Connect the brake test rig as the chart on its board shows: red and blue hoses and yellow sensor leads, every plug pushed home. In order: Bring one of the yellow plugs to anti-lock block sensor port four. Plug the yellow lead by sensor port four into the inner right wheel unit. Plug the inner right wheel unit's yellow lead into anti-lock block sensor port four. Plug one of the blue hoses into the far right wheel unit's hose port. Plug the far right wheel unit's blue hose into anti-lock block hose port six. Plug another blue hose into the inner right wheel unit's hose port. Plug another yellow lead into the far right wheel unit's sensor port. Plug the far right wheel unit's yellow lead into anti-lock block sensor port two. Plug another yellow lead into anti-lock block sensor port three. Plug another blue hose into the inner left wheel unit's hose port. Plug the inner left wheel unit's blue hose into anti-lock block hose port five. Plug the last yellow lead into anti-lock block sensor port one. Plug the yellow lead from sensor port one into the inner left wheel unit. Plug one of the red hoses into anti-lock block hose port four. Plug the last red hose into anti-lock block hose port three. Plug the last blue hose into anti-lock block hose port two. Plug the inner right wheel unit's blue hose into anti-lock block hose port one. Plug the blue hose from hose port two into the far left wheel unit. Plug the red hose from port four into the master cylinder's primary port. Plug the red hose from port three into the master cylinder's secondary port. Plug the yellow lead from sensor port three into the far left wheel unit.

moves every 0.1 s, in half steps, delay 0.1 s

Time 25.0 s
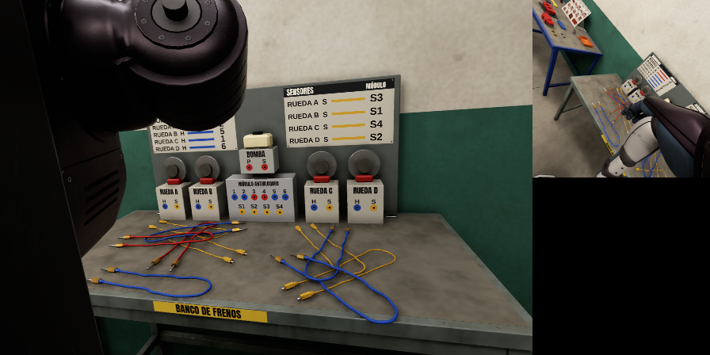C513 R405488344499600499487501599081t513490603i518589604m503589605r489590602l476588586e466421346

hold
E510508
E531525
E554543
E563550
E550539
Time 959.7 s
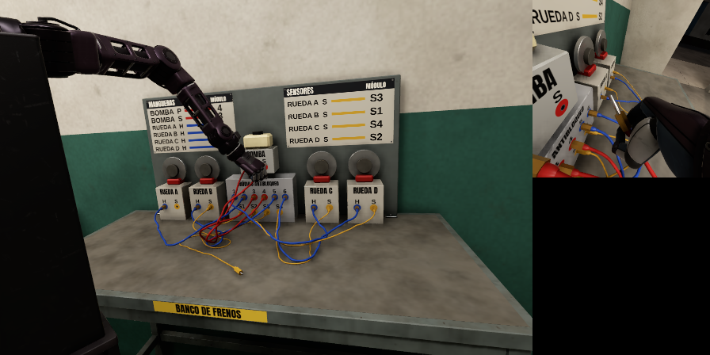C513 R490559497507589545590514458000t515535589i516542591m505538553r492536547l482535543e427463481

Ri503487491
R498498496
R497498490500498500500
R496502482500496500500t502513492
R496504474500494498500
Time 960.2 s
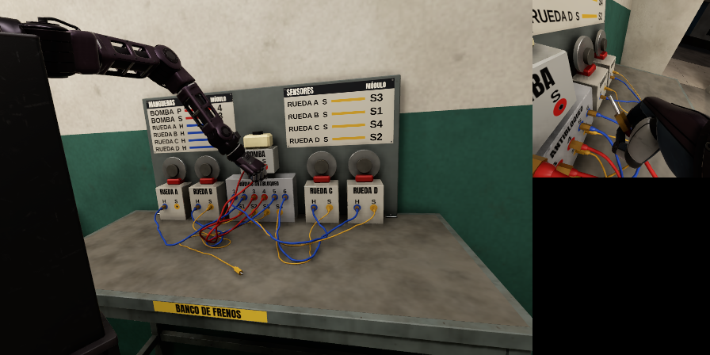C513 R490559497507589545590514459000t515535590i516542591m505538553r492536547l482535543e428462480

R495508470498494498500
R495510468498494498500
R495510470498494498500
R495510470498494500500
R495510470498494500500
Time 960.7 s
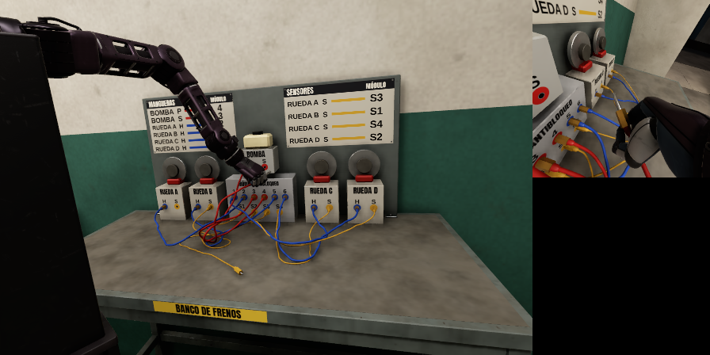C513 R490561489506590544592512464000t514535590i516542591m505538553r492536547l482535543e431463479

R494510472498494498500
R494512474498492498500
R494514474498492498500i503487490
R494514476e521508486
R492514477498496498500e529504482
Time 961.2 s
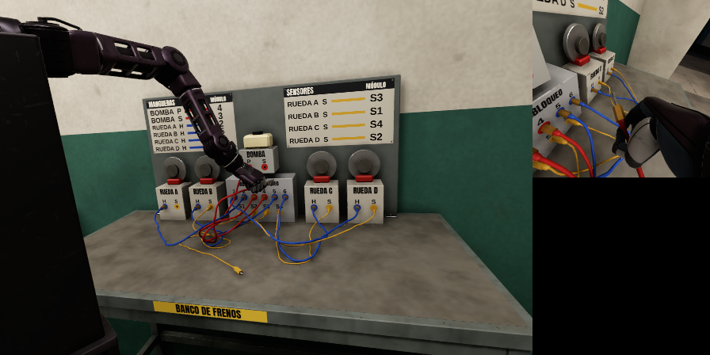C513 R489565483504590543595511469000t514535590i516542591m505538553r492536547l482535543e434464477

R492516477e534502475
R492518479498498498500
R492518479498498498500
R492522477496498498500
R492522477496498498500
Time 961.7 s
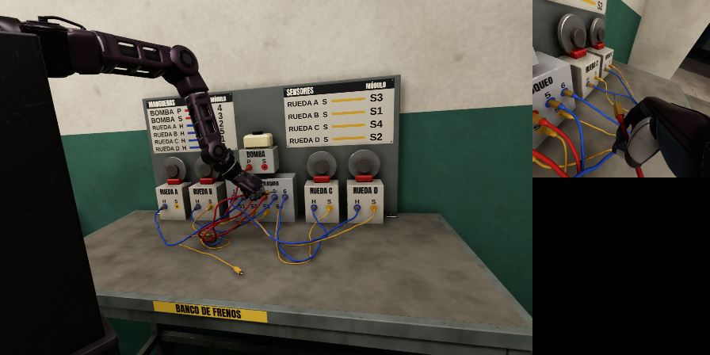C513 R488570477504591541595509471000t514535590i516542591m505538553r492536547l482535543e442465471

R494522480
R494522482498498498500
R492524483498498498500
R492522483498498498500
R492522483498500496500e516524479
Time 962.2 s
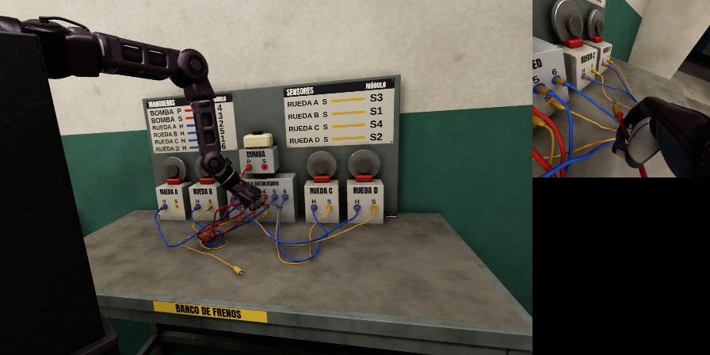C513 R487576472505592539596507472000t514535590i516542591m505538553r492536547l482535543e450469463

R491524483498500496500t502511494i503489492e512526479
R491524485498498498500t501506497i501493495e510526481
R491524487498498498500i501494496e510526479
R493524485498498498500
R493524485498498498500t501506497
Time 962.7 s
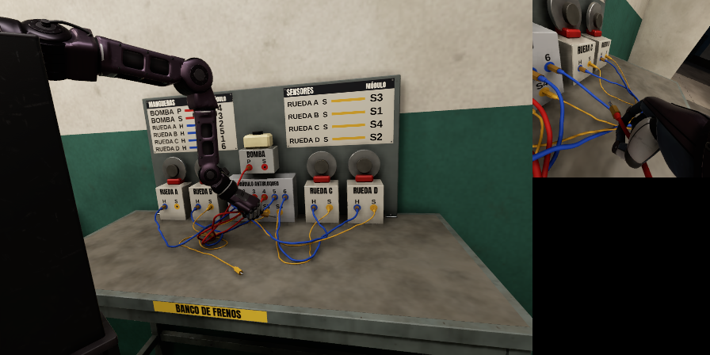C513 R485582468507593536596504473000t514535590i518542592m505538553r492536547l482535543e454475458

R491526487498498498500
R491526489i499494496
R493526489500498498500e501530486
R495528486498498498500e497532488
R493530489498498498500e495534488
